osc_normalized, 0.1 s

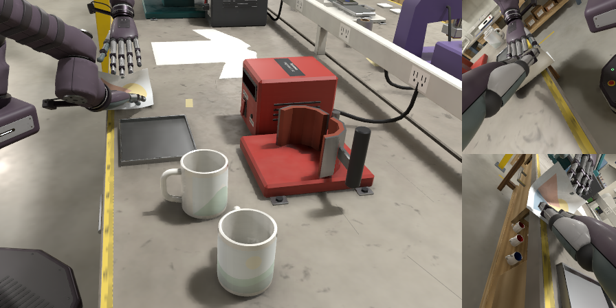R 374 298 844, 4 25 -97, -49 85 19, 31, tips 61 118 82, 27 158 111, 5 170 117, -17 154 117, -42 136 96. L 190 505 912, 7 -8 -99, -67 74 -10, 32, tips 61 -118 83, 27 -159 110, 4 -171 116, -18 -161 111, -41 -136 96. Camera 1119 -381 1366, -45 74 -50, 84 54 3

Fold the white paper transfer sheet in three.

[0.000, 0.000, 0.000, 0.000, 0.000, 0.000, 0.71, 0.000, 0.000, 0.000, 0.000, 0.000, 0.000, 0.000, 0.000, 0.000, 0.000, 0.000, 0.000, 0.000, 0.000, 0.000, -0.006, 0.008, 0.000, -0.006, -0.004, 0.000, 0.44, 0.000, 0.000, 0.000, 0.000, 0.000, 0.000, 0.000, 0.000, 0.000, 0.000, 0.000, 0.000, 0.000, 0.000, 0.000]
